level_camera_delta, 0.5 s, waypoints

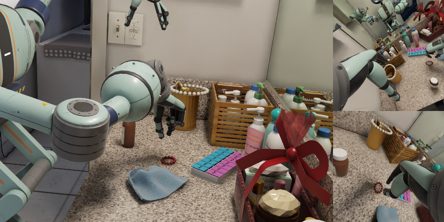R 33 414 1021, 0 100 0, 69 0 72, 7, tips 16 30 124, 16 60 124, 6 44 73, -10 41 65. L -55 146 1269, 0 100 0, -100 0 6, 96, tips 15 12 123, 21 -106 124, 4 -106 125, -13 -107 122. Camera 514, 3 32 95, 100 -8 0

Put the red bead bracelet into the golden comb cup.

R499512500500500500506t499497501i498505501m500500501r500500501 L500500500
